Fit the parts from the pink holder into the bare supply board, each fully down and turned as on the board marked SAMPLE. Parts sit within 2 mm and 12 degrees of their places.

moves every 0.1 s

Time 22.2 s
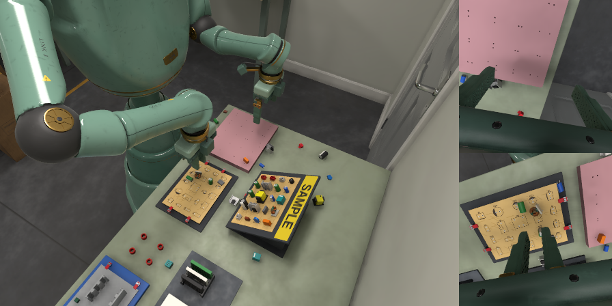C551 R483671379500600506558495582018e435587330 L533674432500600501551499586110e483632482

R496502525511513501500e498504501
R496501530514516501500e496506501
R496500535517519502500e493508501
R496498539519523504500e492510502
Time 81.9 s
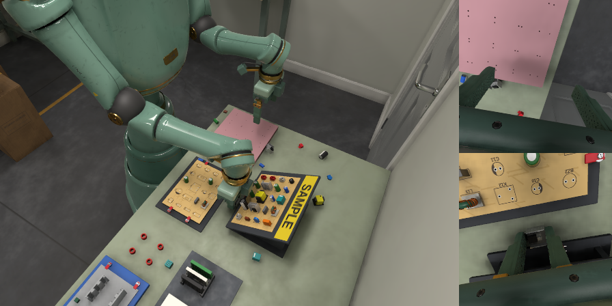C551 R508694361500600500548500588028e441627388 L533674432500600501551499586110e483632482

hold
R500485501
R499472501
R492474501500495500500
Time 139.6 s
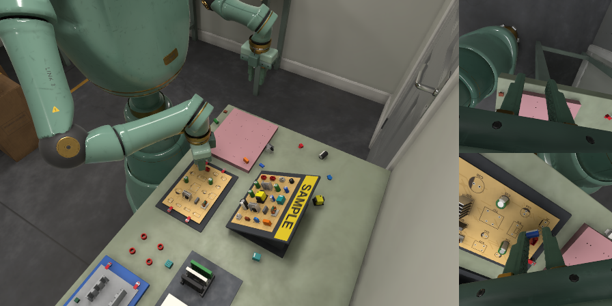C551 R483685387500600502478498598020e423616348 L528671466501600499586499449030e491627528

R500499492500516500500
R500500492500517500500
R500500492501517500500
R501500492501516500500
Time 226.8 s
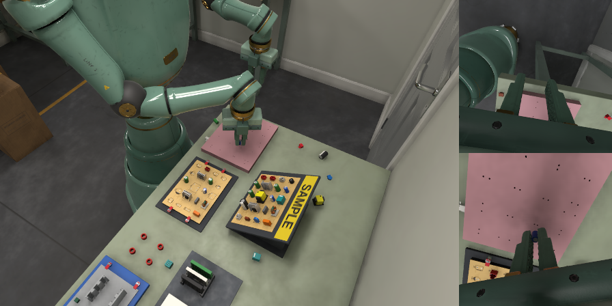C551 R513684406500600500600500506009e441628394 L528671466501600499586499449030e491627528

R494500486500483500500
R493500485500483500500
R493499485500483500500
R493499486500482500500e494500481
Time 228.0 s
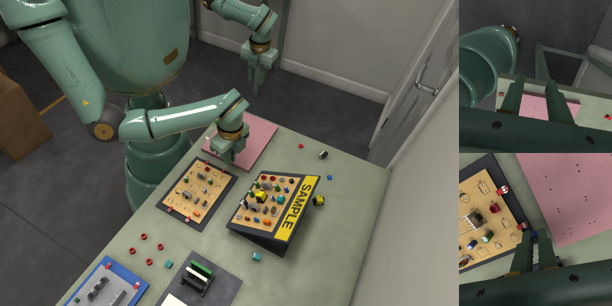C551 R505683388501600500565499576009e433627374 L528671466501600499586499449030e491627528

R494499486500483500500
R494499485500483500500
R494499486500483500500
R494499487500482500500
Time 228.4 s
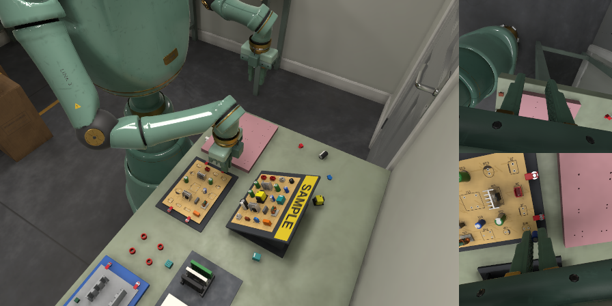C551 R502683382501600500543499590009e430626368 L528671466501600499586499449030e491627528

R494500487500482500500
R494500486500483500500
R493500485500483500500
R492499486500483500500
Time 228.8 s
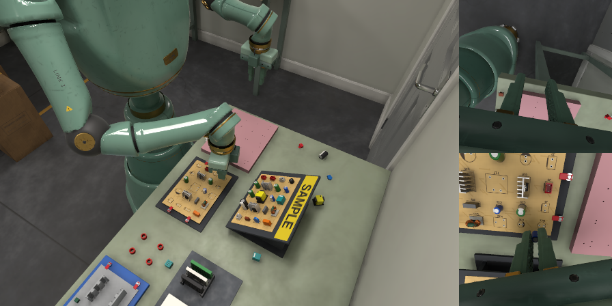C551 R499683376501600500518499598009e428624362 L528671466501600499586499449030e491627528

R492499487499483500500
R494501488499484500500
R496511492500490500500
R498520496
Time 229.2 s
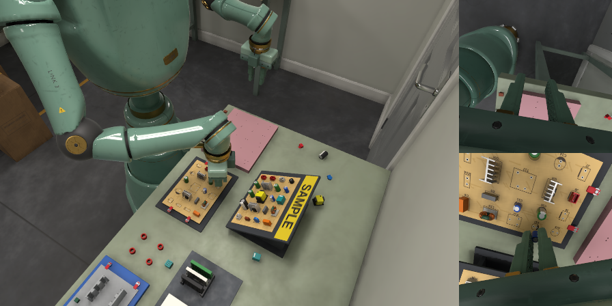C551 R497686372501600500499500600009e425622358 L528671466501600499586499449030e491627528

R500515499
hold
hold
R499500500
R499500500
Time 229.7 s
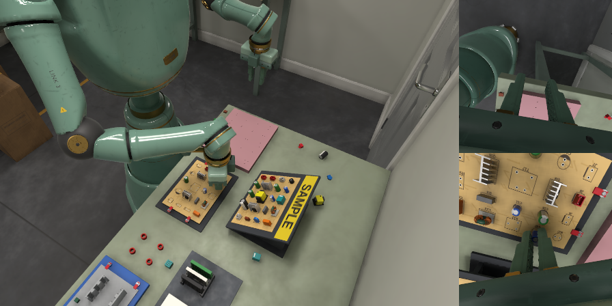C551 R497689372501600500499500600009e425623359 L528671466501600499586499449030e491627528

hold
R499499501
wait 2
R499500500
R499501500
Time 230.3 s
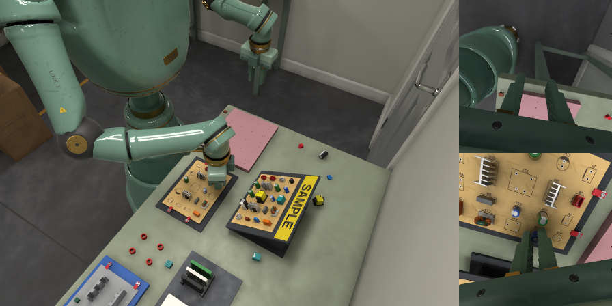C551 R496689372501600500499500600009e425623359 L528671466501600499586499449030e491627528

hold
R500501500
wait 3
R501500500
hold
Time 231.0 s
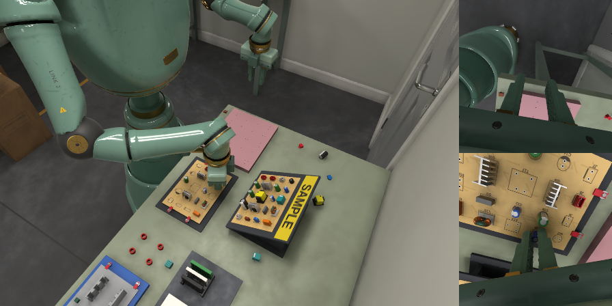C551 R496689372501600500499500600009e425623359 L528671466501600499586499449030e491627528

hold
R500500500
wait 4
R500500500
R500501500
R500502501
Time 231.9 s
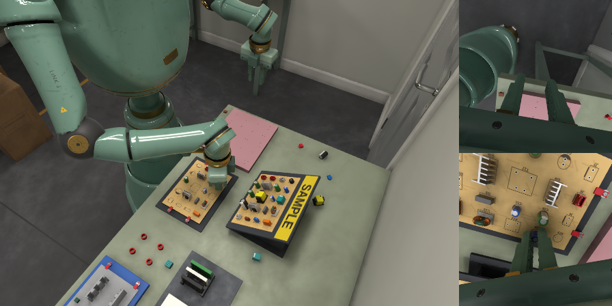C551 R497689372501600500499500600009e425623359 L528671466501600499586499449030e491627528

hold
R500501500
hold
hold
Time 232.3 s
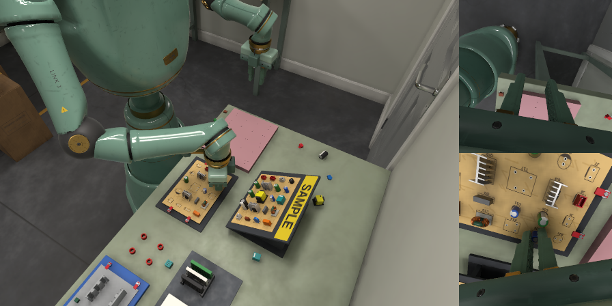C551 R497690372501600500499500600009e426623359 L528671466501600499586499449030e491627528

hold
R500499501500500500505
hold
hold
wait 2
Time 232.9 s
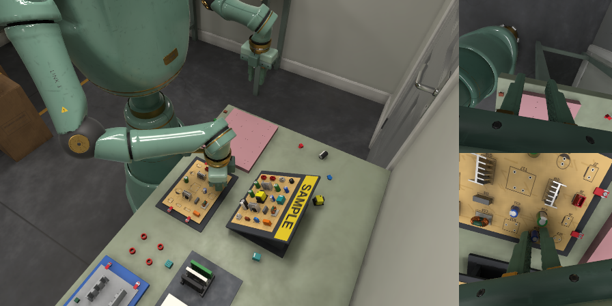C551 R497690372501600500499500600014e426623359 L528671466501600499586499449030e491627528

R499490500
R500481501500501500500
R500482505500505502500
R501488510500510504500
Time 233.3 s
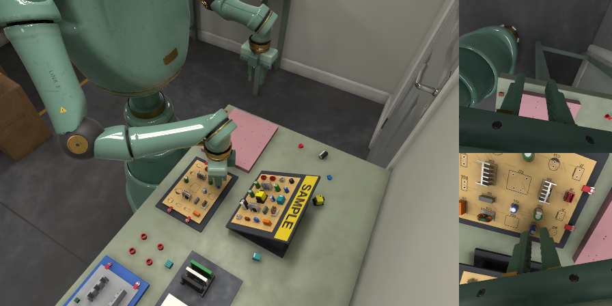C551 R497684374499600500504500600014e426623359 L528671466501600499586499449030e491627528

R501490512501513504500
R501490512501513504500
R501490512500512505500
R502491513501512505504
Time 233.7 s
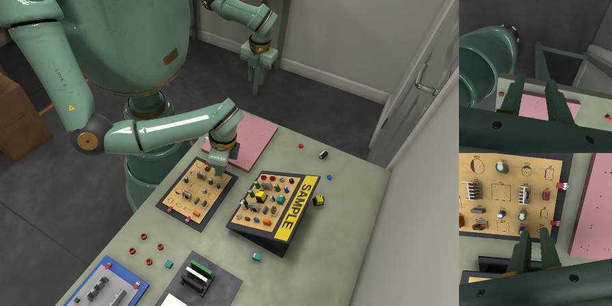C551 R498679379493600502524500597015e430623362 L528671466501600500586499449030e491627528

R501495517504514504500
R500499521506515504500
R499501522508515504500
R499501522508514504500
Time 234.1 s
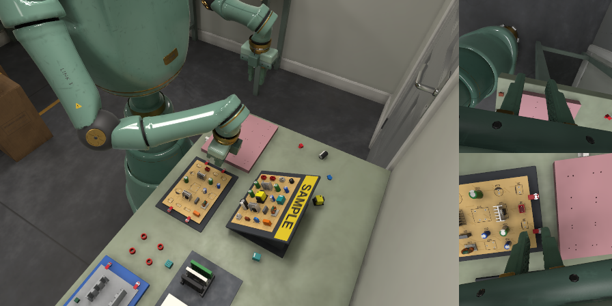C551 R498679388488598514545493589018e432624366 L528671466501600499586499449030e491627528

R499501523508514504500
R500501524508515503503
R499501523508515503500
R498501522508515504496
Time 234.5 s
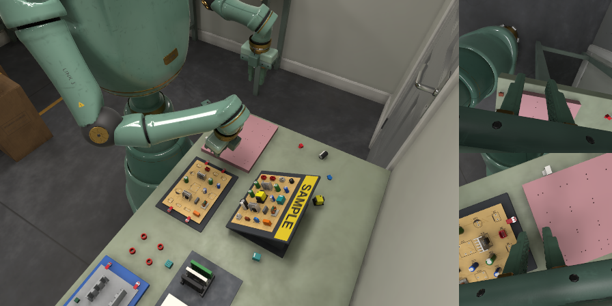C551 R498680398488595528564486575021e432626370 L528671466501600499586499449030e491627528

R499500521508515504500
R500500521508515504500
R499501522508514503500
R500501522508515503500
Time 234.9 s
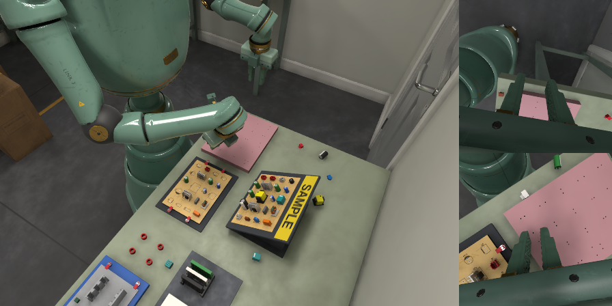C551 R498680407491590542580482557015e431628373 L528671466501600499586499449030e491627528

R500501522507515504500
R501501521507515504500
R501501522508515503500
R500500522508515503500
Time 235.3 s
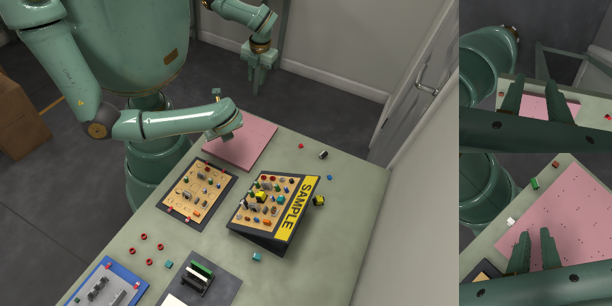C551 R498680416496584553592482535015e428630378 L528671466501600499586499449030e491627528

R500500521508514504500
R501500521508514504504
R502501522508515503500
R501501522508515503497
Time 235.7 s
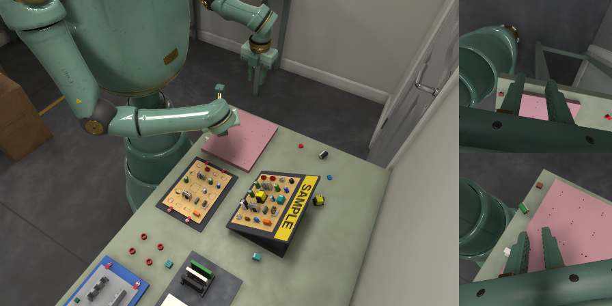C551 R499681425505577563598485511019e424632384 L528671466501600499586499449030e491627528

R501500522508515503500
R502499521507515503500
R501499521507515504500
R501500521508515504500e487503521
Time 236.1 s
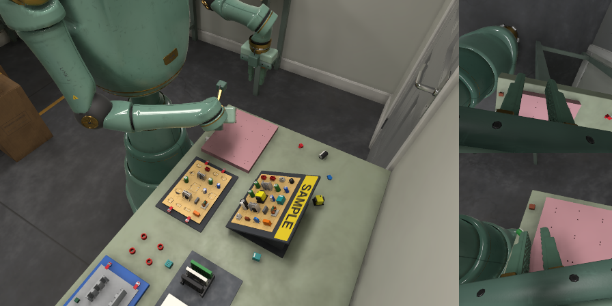C551 R500681435516570569599490487016e419634391 L528671466501600499586499449030e491627528

R501501521508515503500e486502523
R501501520508515503504e486502522
R501501520507515503500
R501503521507514503500
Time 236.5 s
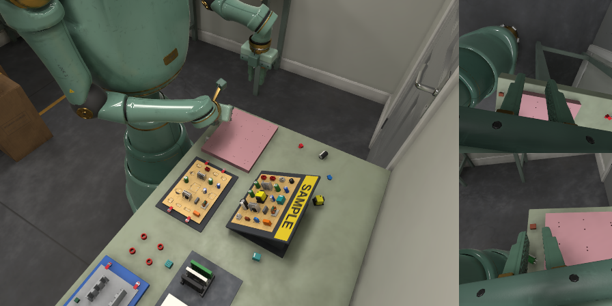C551 R500682443529563572594498465020e413635401 L528671466501600499586499449030e491627528

R502514523505508502497e498499509
R503525522e509499497
R502519512e508500495
R500506503499500500500e502500498
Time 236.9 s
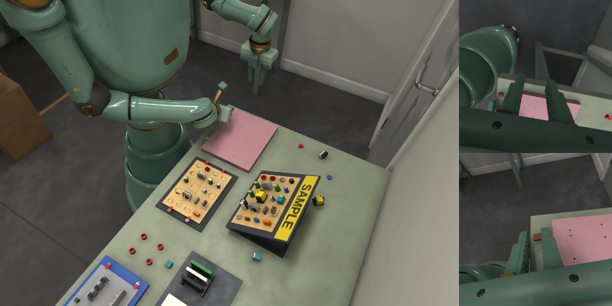C551 R501689451531561573592501460017e415634402 L528671466501600499586499449030e491627528

Re499500499
hold
hold
hold
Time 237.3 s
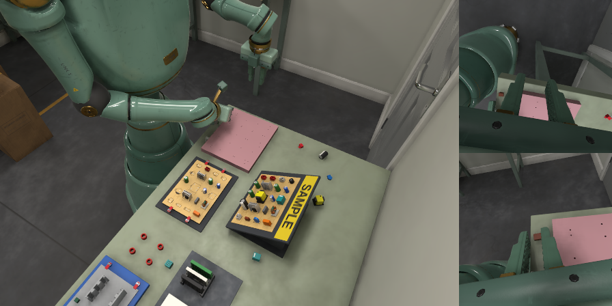C551 R501689451531562572592500460017e415634402 L528671466501600499586499449030e491627528

R501502500
R501504501500501500503
R501505501
R500505501500500500496e503500495
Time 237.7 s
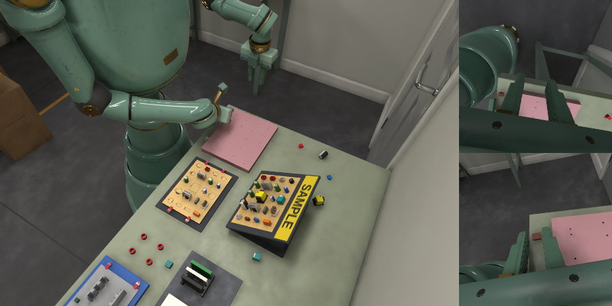C551 R502691451532562572591500460017e415634403 L528671466501600499586499449030e491627528

R501505502e504500495
R502504503
R502502502
hold
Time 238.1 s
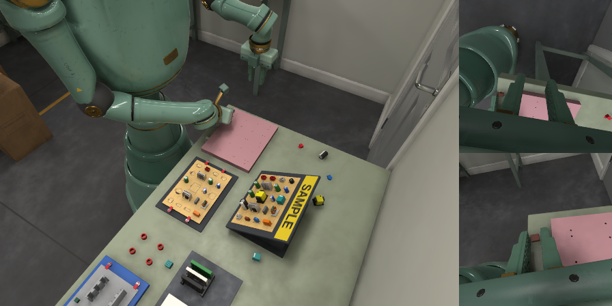C551 R502692452531562572592500460016e417634402 L528671466501600499586499449030e491627528

hold
hold
R499500500500500500496
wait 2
R500499500
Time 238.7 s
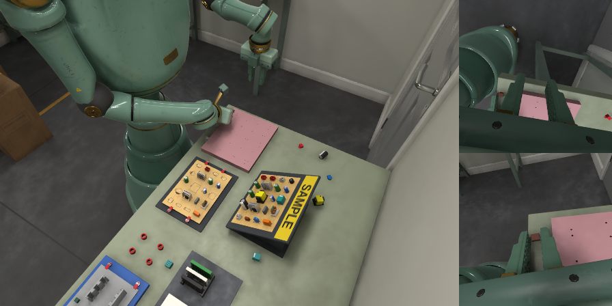C551 R502692452531562572592500460016e417634402 L528671466501600499586499449030e491627528

hold
R500500500500500500496
R500500500500500500497
hold
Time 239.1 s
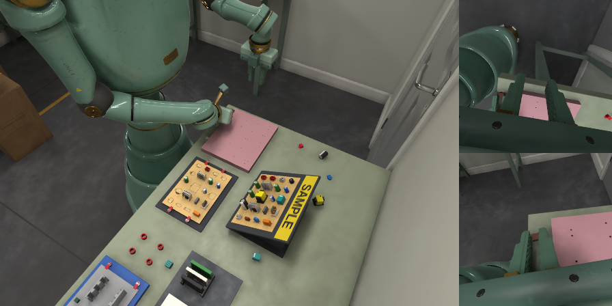C551 R502692452531562572592500460011e417634402 L528671466501600499586499449030e491627528

R500500500500500500497
hold
hold
R500483500
R500468500499499499500
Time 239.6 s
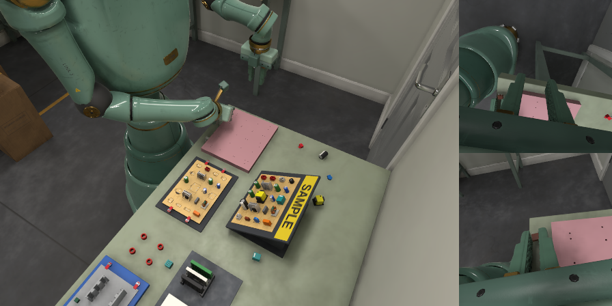C551 R502687452531562572592500460011e416634401 L528671466501600499586499449030e491627528

R500476496495496497500
R501491491492491494500
R502498488490489493500
R502500488489489493500
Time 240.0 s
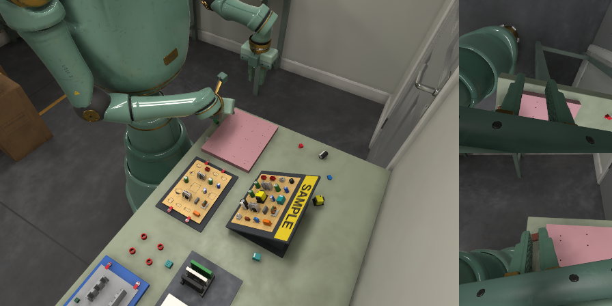C551 R503683448528568568595488473011e416635397 L528671466501600499586499449030e491627528

R501500489489489493500
R500499489489489493500
R500499488489489493500
R501500488489489493500
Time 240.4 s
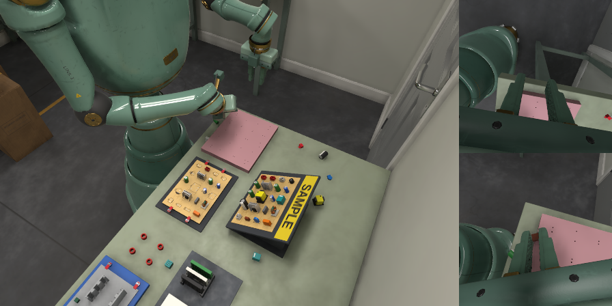C551 R503683443525576560596474492011e419634393 L528671466501600499586499449030e491627528

R501501489489489493500
R501500489489489493500
R500499489490489493500
R501499488490490493500
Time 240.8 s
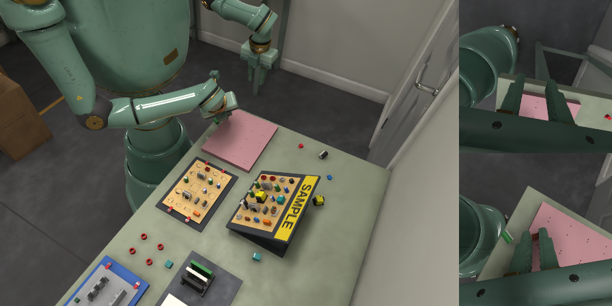C551 R504683438525582551593464513011e420634389 L528671466501600499586499449030e491627528

R500500489489490493500
R500499490489489493500
R501499489489489493500
R501500488489489493500
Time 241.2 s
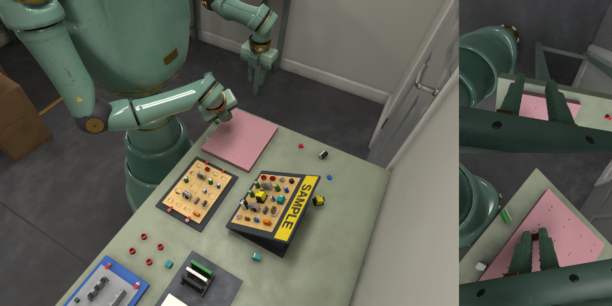C551 R504683433526587541584459534011e421633386 L528671466501600499586499449030e491627528

R501500489489489493500
R501500489489489493500
R501500488489489493500
R500500489489490493500
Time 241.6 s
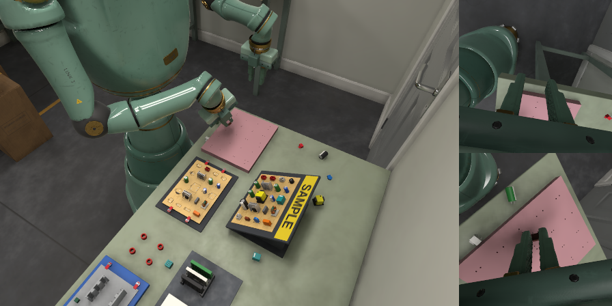C551 R504683429530590530572458555011e421632382 L528671466501600499586499449030e491627528

R500500489489490493500
R501500488489489493500
R501500489489489493500
R501500488489489493500
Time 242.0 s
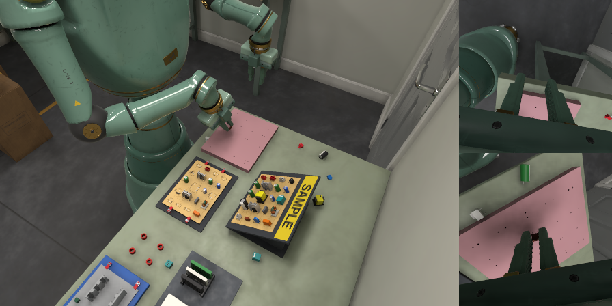C551 R504683424536591520557462572011e421632378 L528671466501600499586499449030e491627528

R500500488490489493500
R500500489490490493500
R500500488489490493500
R501499488489489493500
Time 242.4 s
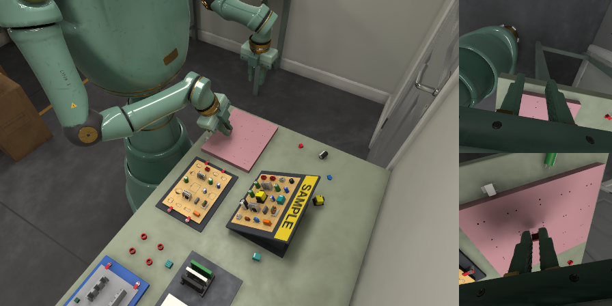C551 R504683419543590512541469586011e420631373 L528671466501600499586499449030e491627528

R501500488489489493500
R500500488489489493500
R499500487489489493500
R500500488489489492500
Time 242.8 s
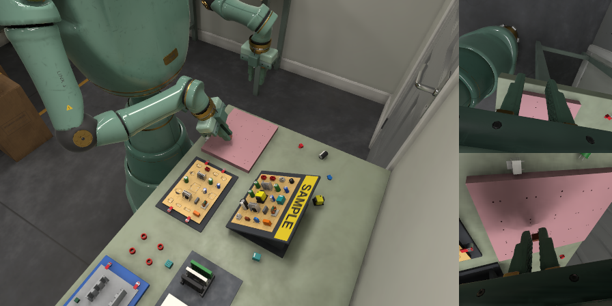C551 R504683413551586505523482596011e418629368 L528671466501600499586499449030e491627528

R501501488489490492500
R501501488490490493500e499493486
R501500488490489493500
R501501489490490493500
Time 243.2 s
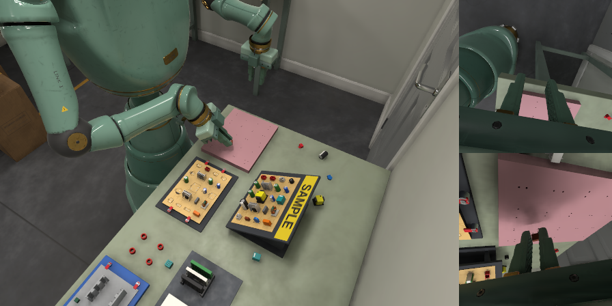C551 R505683408560580500505496600011e417626363 L528671466501600499586499449030e491627528

R500507494494494496500
R500511498
R500508500
R499503500500500500500
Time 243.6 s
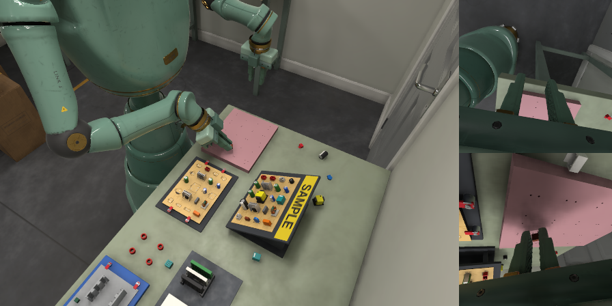C551 R505687407561579499502499600011e417626362 L528671466501600499586499449030e491627528

R499500500
hold
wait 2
R500501500
R500502500
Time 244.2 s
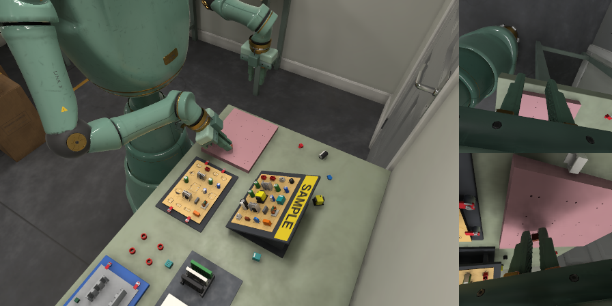C551 R505687407561579499502499600011e417626362 L528671466501600499586499449030e491627528

R500502500
R500502500
hold
R500501500
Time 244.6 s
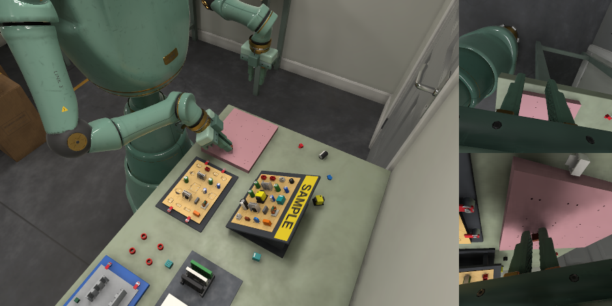C551 R505688407561579499502499600011e417626362 L528671466501600499586499449030e491627528

hold
hold
R499501500499500500506
hold
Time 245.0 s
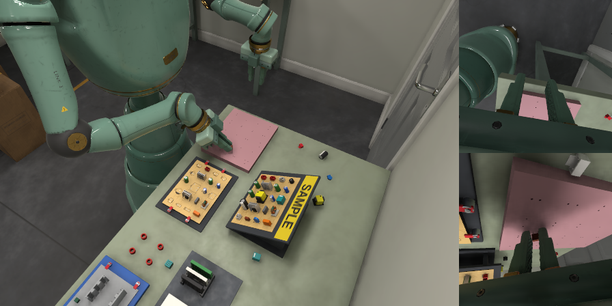C551 R505688407562579499502500600017e417626362 L528671466501600499586499449030e491627528

hold
hold
hold
hold
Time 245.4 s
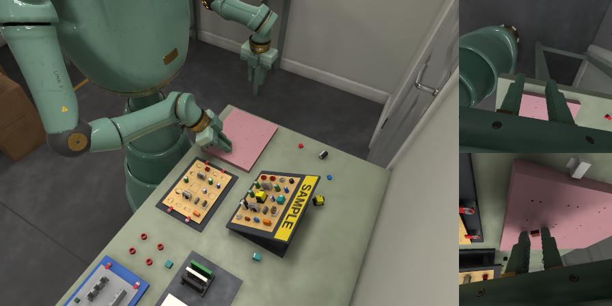C551 R505688407562579499502500600017e417626363 L528671466501600499586499449030e491627528

hold
hold
R500498500
R500496500500500502500
R501497500500500508500
